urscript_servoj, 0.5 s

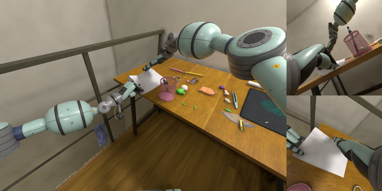R joints 106 12 -126 42 -41 56 162, 723 -102 791, -19 -1 -98, 78 60 -16, 28, tips 55 104 74, 27 143 97, 4 151 105, -17 145 97. L joints 63 37 -84 96 -68 -19 138, 633 -15 754, 56 -64 -53, -39 35 -85, 0, tips 8 -45 124, 17 -50 125, 6 -45 65, -10 -42 57. Torso joints 166. Camera 131 -4 1123, 78 -3 -63, -4 -100 0
servoj([1.8540, 0.2008, -2.2044, 0.7334, -0.7084, 0.9708, 2.8321]) # right
rq_move(180) # right
set_thumb([0.055, 0.104, 0.074]) # right
set_index([0.027, 0.143, 0.097]) # right
set_middle([0.004, 0.151, 0.105]) # right
set_ring([-0.017, 0.145, 0.097]) # right
servoj([1.0997, 0.6442, -1.4599, 1.6834, -1.1802, -0.3244, 2.4086]) # left
rq_move(255) # left
set_thumb([0.008, -0.045, 0.124]) # left
set_index([0.017, -0.050, 0.125]) # left
set_middle([0.006, -0.045, 0.065]) # left
set_ring([-0.010, -0.042, 0.057]) # left
set_torso([0.166])

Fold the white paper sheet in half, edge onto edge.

servoj([1.8448, 0.1934, -2.2096, 0.7048, -0.7090, 0.9737, 2.8466]) # right
set_thumb([0.056, 0.104, 0.074]) # right
set_middle([0.004, 0.153, 0.102]) # right
servoj([1.0949, 0.6413, -1.4609, 1.6771, -1.1849, -0.3213, 2.4130]) # left
set_thumb([0.015, -0.055, 0.122]) # left
set_index([0.019, -0.040, 0.121]) # left
set_middle([0.006, -0.044, 0.065]) # left
